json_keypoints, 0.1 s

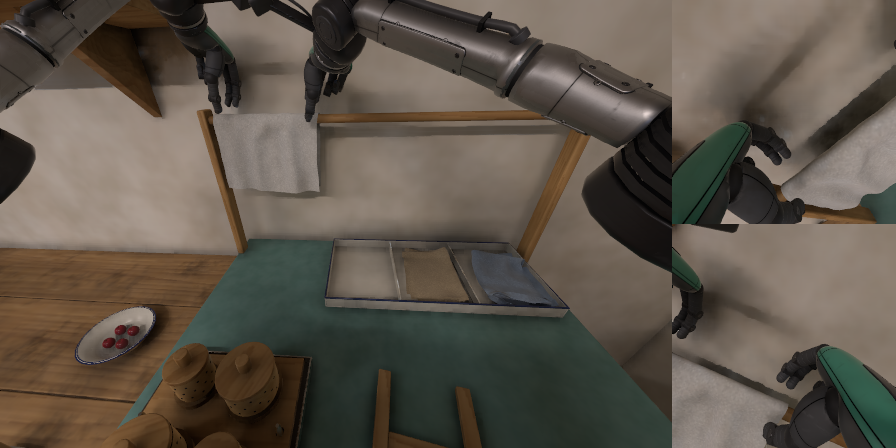R 659 186 389, 39 40 -83, 88 12 46, 48, tips 15 16 125, 23 79 126, 6 78 125, -10 40 66, -22 39 59. L 648 372 394, 8 18 -98, -99 -13 -10, 48, tips 15 -15 124, 23 -78 125, 6 -78 125, -10 -40 66, -21 -39 60. Base. Head 13 24. Camera 147 20 430, 83 20 -52, 22 -98 -3
{"right": {"points": [612.5, 138.5, 488.8, 629.0, 182.2, 373.2, 688.7, 190.4, 404.8], "thumb": [14.7, 15.5, 124.6], "index": [23.5, 78.6, 125.8], "middle": [6.2, 78.4, 125.3], "ring": [-9.9, 40.0, 65.9], "little": [-21.6, 38.9, 59.2]}, "left": {"points": [638.2, 350.1, 512.0, 614.1, 367.0, 390.8, 681.2, 376.2, 397.8], "thumb": [14.8, -15.3, 124.0], "index": [23.4, -78.4, 125.2], "middle": [6.4, -78.5, 125.5], "ring": [-9.9, -40.3, 66.1], "little": [-21.2, -38.7, 59.7]}, "base": [0.0, 0.0, 0.000], "head": [0.219, 0.419]}

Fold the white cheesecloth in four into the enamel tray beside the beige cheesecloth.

{"right": {"points": [616.2, 141.5, 482.3, 633.1, 185.2, 366.7, 692.4, 193.3, 398.3], "thumb": [14.8, 15.8, 124.6], "middle": [6.2, 78.7, 125.3], "ring": [-9.9, 40.0, 66.0], "little": [-21.2, 39.0, 59.3]}, "left": {"points": [639.1, 351.4, 504.4, 615.4, 368.4, 383.2, 682.3, 377.5, 390.4], "thumb": [14.8, -15.2, 124.0], "ring": [-9.9, -40.4, 65.7], "little": [-20.9, -38.7, 59.7]}, "base": [0.0, 0.1, 0.000]}
